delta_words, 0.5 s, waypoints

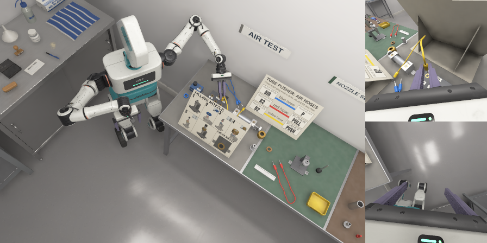R -209 1531 714, 0 100 0, -90 0 -45, 128. L 400 1594 971, 13 61 -78, -99 1 -16, 14. Base. Camera 2592, 7 90 44, 100 -8 0

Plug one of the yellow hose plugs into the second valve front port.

R right 0 L right 5 down 28 tipnear 1 tipleft 1 close 14 B500500500
